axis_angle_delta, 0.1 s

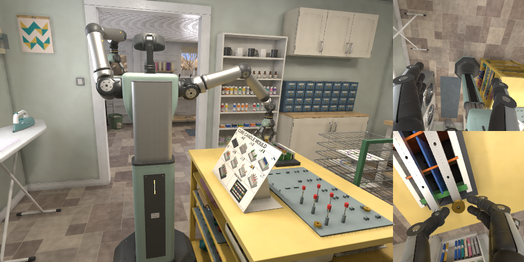R 96 -818 951, 0 0 -100, 27 96 0, 34, tips 0 -27 145, 23 25 146, 0 25 147, -23 100 131. L 508 226 1361, 0 0 -100, 0 -100 0, 126, tips 0 76 145, 23 -74 147, 0 -74 147, -23 -74 147. Base. Camera -1349 66 1432, 94 -23 -26, -24 -97 3

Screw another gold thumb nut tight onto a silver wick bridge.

right position: -0.1 0.4 0.1; rotation: 0.00 0.00 1.00 28.5; thumb: 0.0 0.0 0.0; index: 0.0 0.0 0.0; middle: 0.0 0.0 0.0; ring: 0.0 0.3 -0.3
left position: 0.0 0.0 0.0
base: 0.0 0.0 0.0
